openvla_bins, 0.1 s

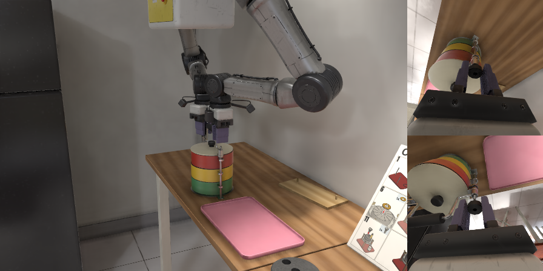R 54 7 1230, 2 96 27, 31 26 -92, 26. L 1 -18 1399, 1 96 27, 73 -19 66, 26. Base. Camera 562, -1 -96 -27

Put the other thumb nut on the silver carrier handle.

128 131 129 128 128 128 0 128 128 128 128 128 128 0 128 128 128
